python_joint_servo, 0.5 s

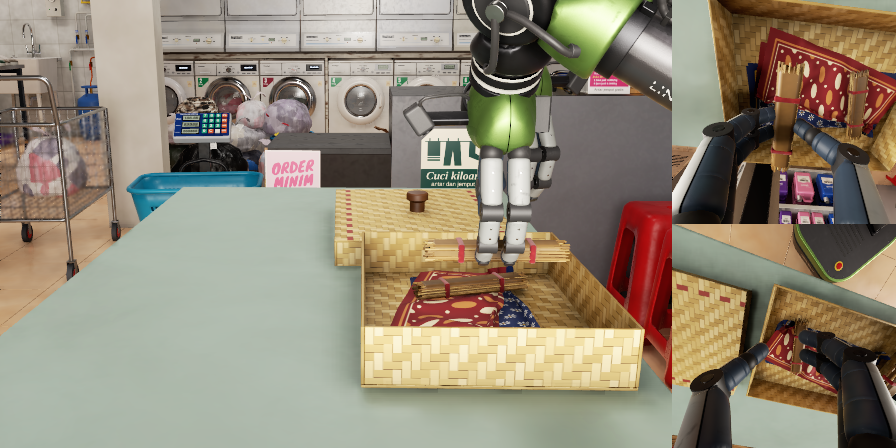R joints -40 19 99 -40 -103 -118, 503 47 921, 0 0 -100, -80 59 0, 33, tips 0 -26 145, 12 24 147, -12 24 147. L joints 11 -2 123 38 -102 124, 453 226 903, 0 0 -100, 52 -86 0, 16, tips 0 18 145, 12 -16 147, -12 -16 147. Torso joints 618. Base. Camera 223 842 1088, 53 -81 -25, -84 -55 -1
right.servo_j([-0.704, 0.329, 1.734, -0.699, -1.803, -2.061])
right.gripper.move(0.033)
right.move_thumb(0.000, -0.026, 0.145)
right.move_index(0.012, 0.024, 0.147)
right.move_middle(-0.012, 0.024, 0.147)
left.servo_j([0.191, -0.029, 2.140, 0.663, -1.773, 2.171])
left.gripper.move(0.016)
left.move_thumb(0.000, 0.018, 0.145)
left.move_index(0.012, -0.016, 0.147)
left.move_middle(-0.012, -0.016, 0.147)
torso.move(0.618)
base.move(0.000, 0.000, 0.000)

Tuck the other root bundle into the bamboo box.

right.move_middle(-0.012, 0.024, 0.146)
left.servo_j([0.192, -0.067, 2.061, 0.653, -1.682, 2.099])
left.gripper.move(0.002)
left.move_thumb(0.000, 0.002, 0.138)
left.move_index(0.012, -0.003, 0.142)
left.move_middle(-0.012, -0.002, 0.142)
